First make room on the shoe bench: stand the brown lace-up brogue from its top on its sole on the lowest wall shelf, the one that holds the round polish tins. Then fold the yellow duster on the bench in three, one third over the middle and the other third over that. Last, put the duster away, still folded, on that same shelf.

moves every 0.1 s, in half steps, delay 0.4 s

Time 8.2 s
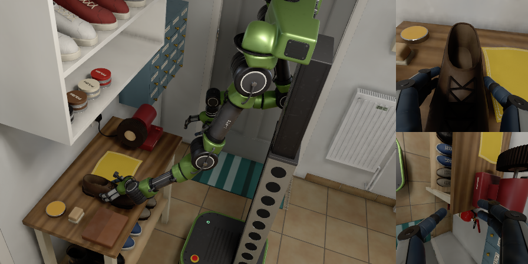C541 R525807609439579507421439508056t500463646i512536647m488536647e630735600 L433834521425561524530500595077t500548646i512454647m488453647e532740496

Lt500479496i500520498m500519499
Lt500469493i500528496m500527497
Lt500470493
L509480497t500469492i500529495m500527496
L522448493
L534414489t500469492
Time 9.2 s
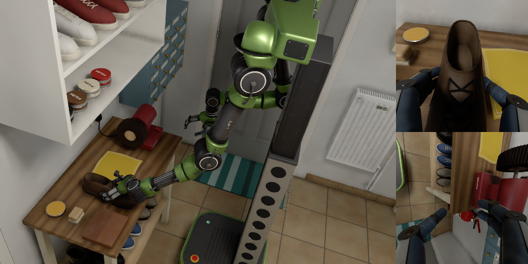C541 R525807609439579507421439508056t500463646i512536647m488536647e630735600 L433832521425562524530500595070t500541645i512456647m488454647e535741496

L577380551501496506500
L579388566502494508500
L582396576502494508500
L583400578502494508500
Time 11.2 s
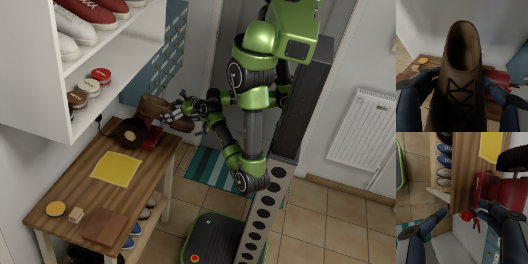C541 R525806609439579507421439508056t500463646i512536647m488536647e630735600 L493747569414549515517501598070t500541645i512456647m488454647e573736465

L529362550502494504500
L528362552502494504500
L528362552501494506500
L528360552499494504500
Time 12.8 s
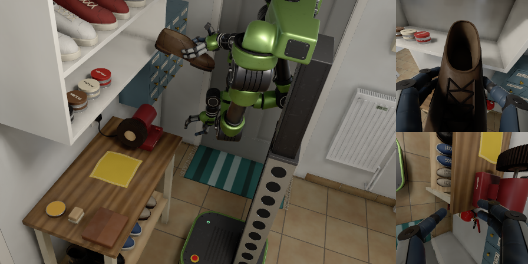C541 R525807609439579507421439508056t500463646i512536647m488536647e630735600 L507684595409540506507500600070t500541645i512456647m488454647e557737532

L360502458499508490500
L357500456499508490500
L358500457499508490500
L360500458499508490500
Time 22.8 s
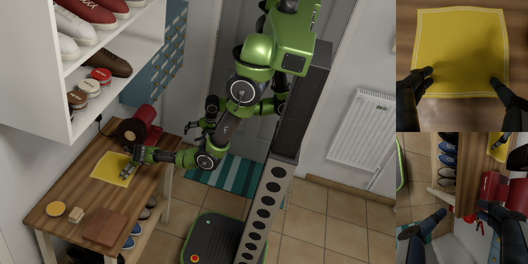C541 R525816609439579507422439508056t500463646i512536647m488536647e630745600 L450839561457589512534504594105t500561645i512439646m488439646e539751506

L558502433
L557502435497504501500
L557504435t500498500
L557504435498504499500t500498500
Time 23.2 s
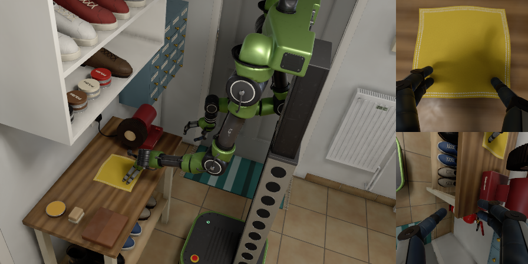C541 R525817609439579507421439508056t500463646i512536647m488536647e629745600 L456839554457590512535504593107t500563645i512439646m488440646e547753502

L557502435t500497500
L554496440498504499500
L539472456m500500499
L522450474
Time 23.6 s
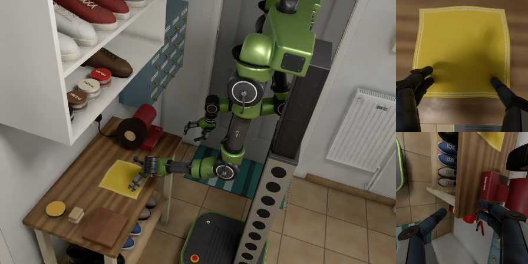C541 R525816609439579507421439508056t500463646i512536647m488536647e630745600 L464839545457590512537505593106t500563646i512439646m488440647e558753498

L509450489t500501500
L505468496
hold
Lt500501500
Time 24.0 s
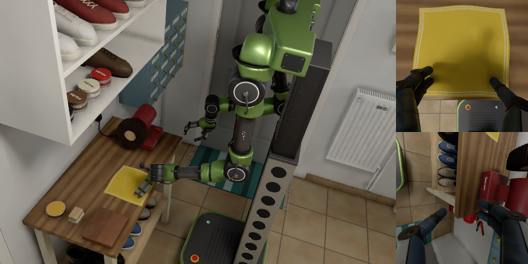C541 R525817609439579507421439508056t500463646i512536647m488536647e630745600 L473838534458590513539505592104t500560645i512439646m488440647e567753496

hold
hold
hold
hold
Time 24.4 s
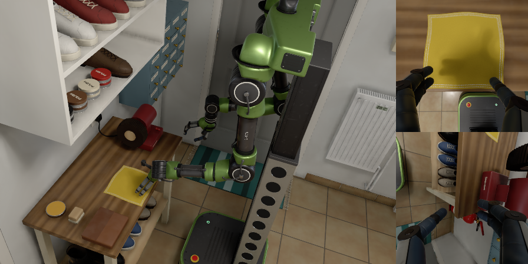C541 R525816609439579507421439508056t500463646i512536647m488536647e630745600 L474832533458590513539505592104t500561645i512439646m488440646e571752496

L500500500
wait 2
R476512463 L502500494497514505500t500492500i500509500m500509500
R453526426498500499500 L503498488492528509500t500488500i500513500m500513500
R431536394 L502498482487540513500t500488500i500513500m500513500
R424540383499498497500 L502496479484544513500t500488500i500513500m500513500
R422540379499498497500 L502496479484546513500t500488500i500513500m500513500
R423540377 L502496479484546513500t500488500i500511500
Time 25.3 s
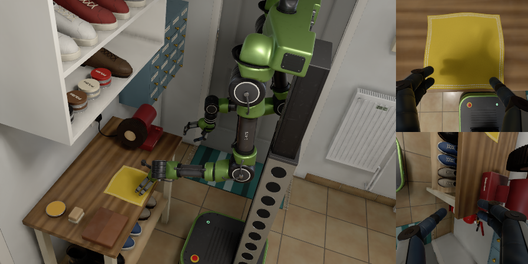C541 R523817607439579507422439508056t500463646i512536647m488536647e629745601 L474832533457589513542506591098t500558646i512443646m488444646e571752496

R423540377498500496500 L503496478483546515500t500492499i500506500
R423540377 L504496479483546515500t500498500
R422540379498498496500 L504496479483546515500t500494499i500505500m500505500
R423540380498498496500 L504496479484546513500t500485497i500513498m500512498
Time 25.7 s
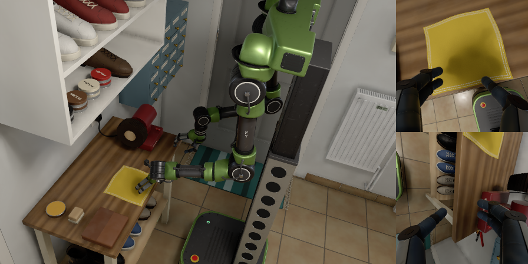C541 R512824589440580507421440508056t500463646i512536647m488536647e615750609 L474832530454587517561517577067t500543646i512459646m488459646e570752496

R423540380 L502496479484546513500t500495500i500503500m500503500
R427536385 L502496479484548513500t500504501i500497501m500497501
R450526417499500497500 L503494481484548513500i500493501
R473512454 L504494479484546513500
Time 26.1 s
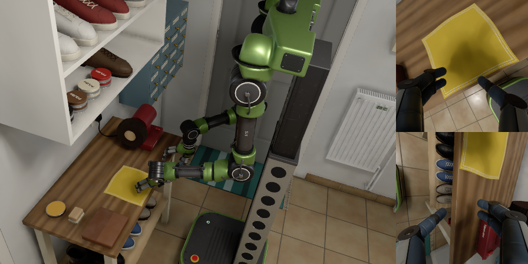C541 R499831569441581506420441508056t500463646i512536647m488536647e595753605 L475831527452585521577529558054t500536645i512465646m488465646e570753497

R492504483 L506494480484546513500
L506496480483546515500
L505496482483546515500
L503496481483546515500
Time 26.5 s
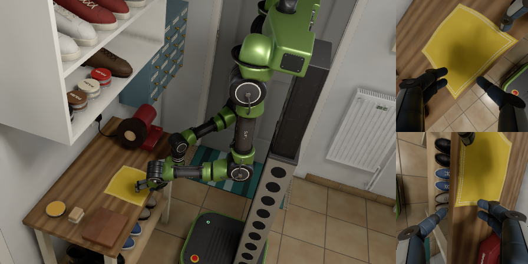C541 R488836553442581506419442508056t500463646i512536647m488536647e577752594 L474831523452584526586539533054t500536645i512465647m488465647e569753497

L503496481484546513500
L502496479484546513500
L504494479484546513500
L503494481485546516500
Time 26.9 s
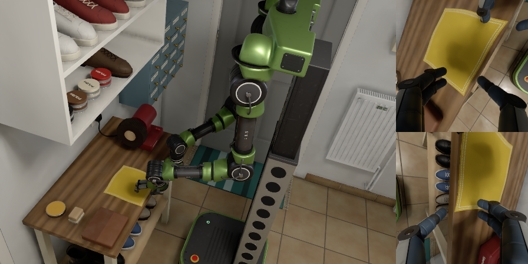C541 R488837552443582506419442508056t500463646i512536647m488536647e574751592 L475830520452582531588547511056t500537646i512464647m488464647e569753497

L503496481483546515500
L502498482483546515500
L502498482483546515500
L501500484484546513500
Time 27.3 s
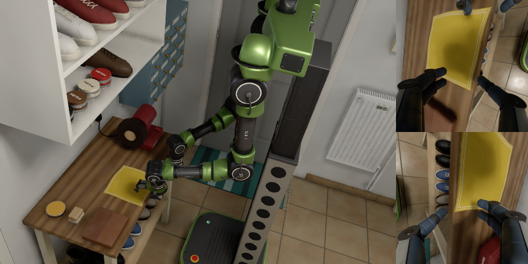C541 R488837552443582506419443508056t500463646i512536647m488536647e574751592 L475830517455582536583553484056t500537646i512464647m488464647e569753498

L501502484484540513500
L501506484487530513500
L499516483490504508500
L498526484495478504500
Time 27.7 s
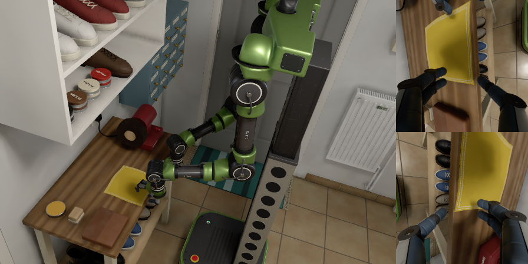C541 R488837552443582506419442508056t500463646i512536647m488536647e574751593 L475829514458581540570557457056t500537646i512464647m488464647e570752498

L497538486497460501500
L495542489499454502500
L497532493499464502500
hold
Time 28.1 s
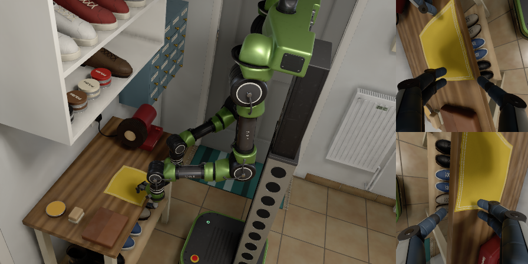C541 R488837552443582506419442508056t500463646i512536647m488536647e574751593 L475831511459582540560558444056t500537646i512464647m488464647e571752498

L501504498500492500500
hold
hold
hold
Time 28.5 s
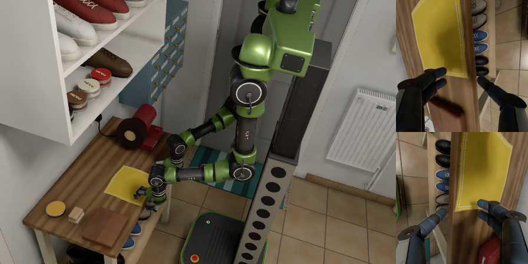C541 R488837552443582506419443508056t500463646i512536647m488536647e574751593 L474837509451582530570558458056t500537646i512464647m488464647e571752498

hold
hold
R503498502
hold
hold
L502500501
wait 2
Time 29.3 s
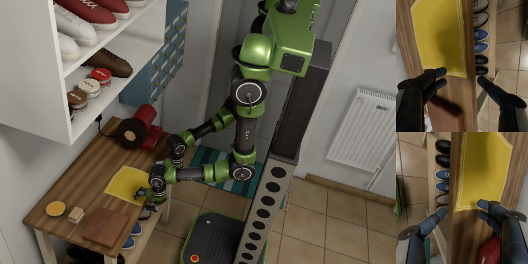C541 R488837552443582506419442508056t500463646i512536647m488536647e574751593 L474837509450582529571558459056t500537646i512464647m488464647e571752497

R506518494 L507518504
R511538491500502500500 L512536508500502500500
R511550491 L513548506
R507546493 L509546504
R505532496 L506532502
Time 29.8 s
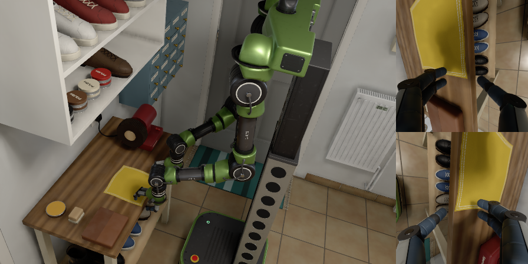C541 R488837552443582506419442508056t500463646i512536647m488536647e575751593 L474837509450582529571558459056t500537646i512464647m488464647e571752497

R504516498
R514506497 L516506498
R525500495 L529502493
R536500493500498500500 L540502490500498500500i500501500
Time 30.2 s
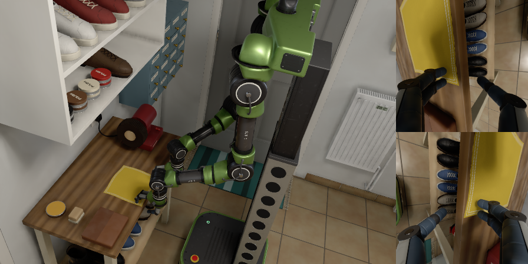C541 R489844550443582507419442509056t500463646i512536647m488536647e572751591 L475844510451582529571558459056t500537646i512464647m488464647e569753497

R537500491 L541500489i500502500m500503499
R529500493 L533500490
L520500494i500503500m500504499
Rm500499500
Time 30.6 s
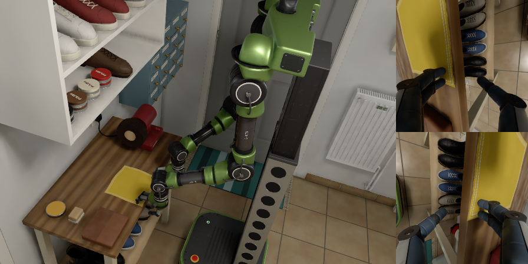C541 R491845550443582507419443509056t500463646i512537647m488537647e572750590 L477845510450582530570558459058t500537646i512462647m488462647e570753497

Ri500499500 Li500503500m500503500
Lm500503500
Li500503500
R500498500499500502500t500505500i500495500m500495500 L502500501t500495500i500506500m500505500
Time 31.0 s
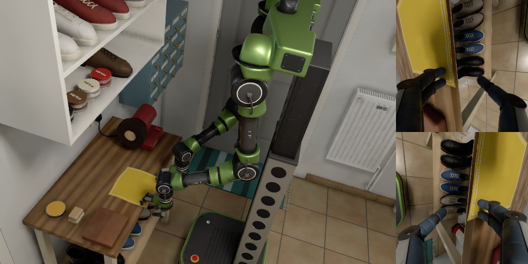C541 R495845549443582506419442508056t500463646i512537647m488537647e576751592 L482845508450581529571558459057t500537646i512463647m488463646e574752498

R500496500499500504500 L501498503502500501500i500505500
R497494501t500505500i500495500m500495500 L498496503502500504500t500495500i500505500
R497494501501500506500t500505500i500495500m500495500 L498496503t500495500i500505500m500505500
R494494501500500507500t500505500i500495500m500495500 L498496503503500507500t500495500i500505500m500505500
R494496501500500507500t500505500i500495500m500495500 L498496503t500495500i500505500m500505500
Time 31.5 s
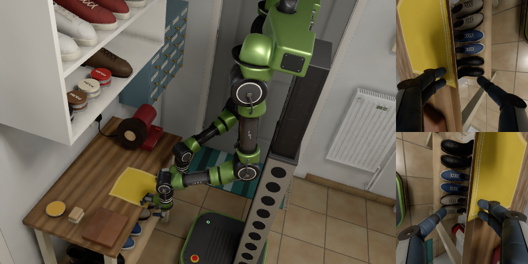C541 R495845549443582506419442508055t500464646i512536647m488536647e576751592 L482845508450581529571558459056t500536646i512463647m488463646e575752498

R494496501500500507500t500505500i500495500m500495500 L498496503503500507500t500495500i500505500m500505500
R496496499500500507500t500505500i500495500m500495500 L497494505503500507500t500495500i500506500m500505500
R497496501500498507500t500505500i500495500m500495500 L497494505503500507500t500495500i500506500m500505500
R497494501500498507500t500505500i500495500m500495500 L497494505504500505500t500495500i500506500m500505500
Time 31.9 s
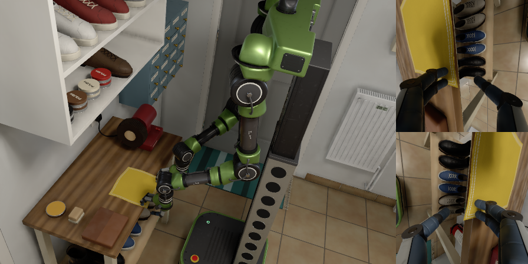C541 R494844549440580506420440508044t500470646i512531647m488531647e577752592 L481845509448580530569560460046t500530646i512467647m488467646e575752498

R496494502502500508500t500505500i500495500m500495500 L498496503504500505500t500495500i500506500m500505500
R494494501502500508500t500505500i500495500m500495500 L496496502503500507500t500495500i500506500m500505500
Rt500505500i500495500m500495500 L498496503503500507500t500495500i500506500m500505500
R496494499500500507500t500505500i500495500m500495500 L498494503503500507500t500495500i500506499m500505500
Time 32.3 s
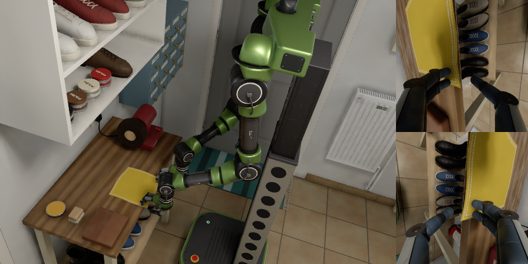C541 R493844549437578506423437508032t500476646i512525647m488525647e577752593 L480844509445578531567563461035t500524646i512472647m488472646e576751498

R497494501500500507500t500505500i500495500m500495500 L498494503504500508500t500495500i500506499m500505500
R496494499500500507500t500505500i500495500m500495500 L498494503t500495500i500506499m500505500
R497494501500500507500t500505500i500495500m500495500 L498494503504500505500t500495500i500505500m500505500
R497494501500500507500t500505500i500495500m500495500 L497494505504500505500t500495500i500505500m500505500
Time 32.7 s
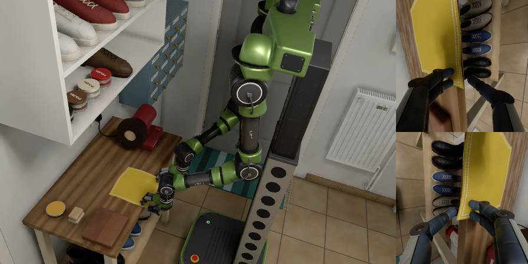C541 R492843549435575506425434507022t500481646i512520647m488521647e578752593 L479844510443576533566565462025t500519646i512477647m488477646e577751498

R497494501502500508500t500505500i500495500m500495500 L498494503504500508500t500495500i500505500m500505500
R497496501502500508500t500506500i500495500m500495500 Lt500495500i500505500m500505500
Rt500506500i500495500m500494500 L501496503503500507500t500495500i500505500m500505500
Rt500506500i500494500m500494500 Lt500495500i500505500m500505500
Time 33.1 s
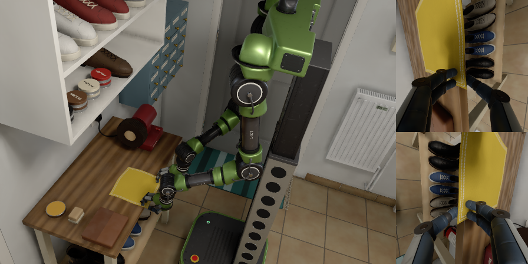C541 R491842549432573506427432507011t500487646i512515647m488515647e579752593 L479843510441573534563568464013t500513646i512483646m488483646e578751498

Rt500506499i500494499m500494499 Lt500494500i500506500m500505500
Rt500505499i500493499m500493499 Li500506500m500506500
Rt500504499i500496499m500497499 Li500507499m500507499
Rt500514493i500488495m500488495 Lt500497499i500504499m500508499
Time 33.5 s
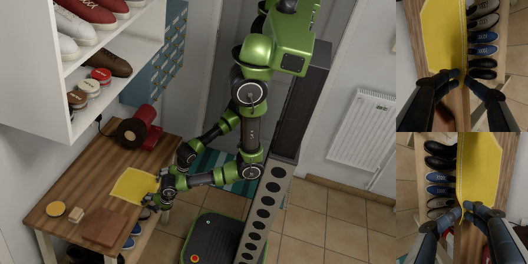C541 R490842549429570507431428507000t500493646i512509647m488509647e579752594 L478842511438570536561571465002t500507646i512488647m488488647e579751498

Rt500525485i500479489m500480490 L500502500t500491496i500508497m500507497
Rt500532478i500473485m500474485 Lm500507496
Rt500530480m500475486 Li500508497
Rt500528481m500476487
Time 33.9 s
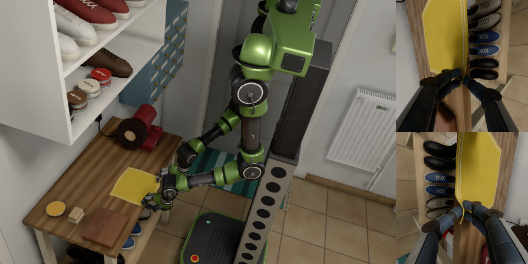C541 R490841548428569507431428507000t500494647i512508648m488508648e579752594 L478842511437569536560572465000t500505647i512490648m488490648e579751498

Ri500476487
Lm500507498
R502490504 L500490500499500497500
R502454504499498494500 L500454500497498493500
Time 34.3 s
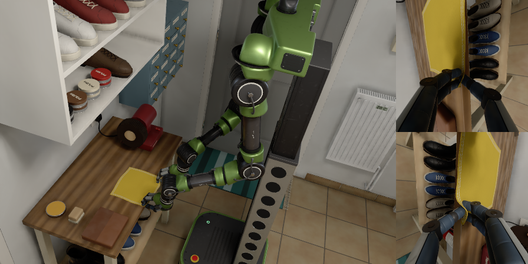C541 R490841548428569507431428507000t500498645i512506647m488506646e579752594 L478842511437569536560572465000t500503647i512491648m488491647e579751498

R502416504499496490500 L500416500495496489500
R503388502498496484500 L500386500493494488500i500509496m500507497
R503376502498496484500 L503374499492494487500t500491495
R505374503499496487500 L503370499t500490495i500510496m500508497
R504372501 L503370499494498494500t500489494
R504374501 L504370498498498496500t500488494i500511495m500509496
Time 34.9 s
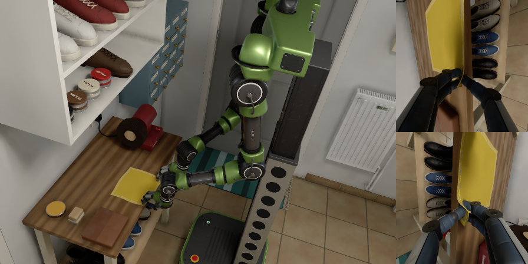C541 R490836549430571506429429507000t500498645i512506647m488506646e581752595 L478837511439571535562570465000t500503647i512491648m488492647e580751498

R504376501501500498500 L504372498t500487494i500512495m500510496
R503380502 L501376498t500487493
R498402503 L496400499t500486492i500513494m500511495
R487462508501502503500 L485460505501502503500t500485492i500514494
